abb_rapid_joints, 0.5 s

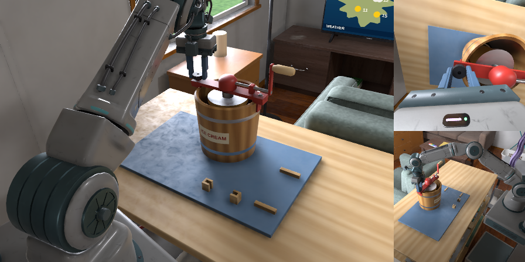R joints -19 57 25 57 -22 70 17, 641 341 244, 1 0 -100, 41 -91 0, 33. Torso joints 580. Base. Camera -44 -383 705, 56 61 -56, 71 -70 -5
MoveAbsJ [-19.2,56.8,25.1,56.6,-22.4,70.3,17.3], vmax, fine, tool0;
g_MoveTo 32.6;
Set_torso [579.9];
Set_base [0.0,0.0,0.0];

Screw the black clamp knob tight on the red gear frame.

MoveAbsJ [-21.6,56.3,19.8,56.3,-17.8,69.8,49.8], vmax, fine, tool0;
g_MoveTo 22.6;
